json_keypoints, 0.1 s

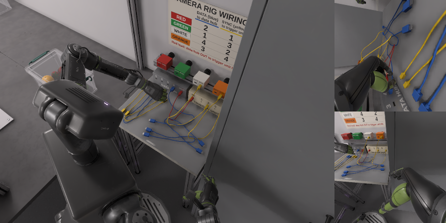R 311 -144 136, -14 61 -78, 98 22 0, 96, tips 15 -12 123, 21 106 124, 4 106 125, -13 107 122, -28 104 102. L 482 378 52, 69 7 -72, -10 99 0, 4, tips 15 -33 123, 16 -60 124, 6 -43 74, -10 -40 65, -21 -39 59. Base. Camera 61 -356 1085, 30 50 -81, 85 -53 -1
{"right": {"points": [327.8, -217.2, 229.2, 254.5, -156.5, 135.9, 367.7, -131.3, 135.4], "thumb": [15.0, -12.0, 123.1], "index": [21.1, 105.7, 124.2], "middle": [4.0, 106.2, 125.3], "ring": [-12.5, 106.7, 121.6], "little": [-28.1, 104.4, 102.2]}, "left": {"points": [399.1, 368.9, 137.6, 481.3, 389.6, 51.8, 483.7, 365.9, 51.7], "thumb": [15.3, -32.9, 123.2], "index": [16.3, -60.1, 123.8], "middle": [6.2, -43.3, 73.5], "ring": [-9.7, -40.0, 65.5], "little": [-21.3, -39.3, 59.1]}, "base": [0.0, 0.0, 0.000]}

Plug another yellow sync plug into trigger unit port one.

{"right": {"points": [328.4, -217.5, 228.9, 255.0, -156.7, 135.7, 368.3, -131.5, 135.2]}, "left": {"points": [396.5, 369.2, 131.6, 479.9, 387.1, 46.5, 481.8, 366.7, 46.6], "thumb": [15.3, -32.9, 124.2], "index": [15.3, -62.1, 123.8], "middle": [6.2, -43.3, 74.5], "ring": [-9.7, -40.0, 66.5], "little": [-21.3, -38.3, 59.1]}, "base": [0.1, 0.0, 0.000]}
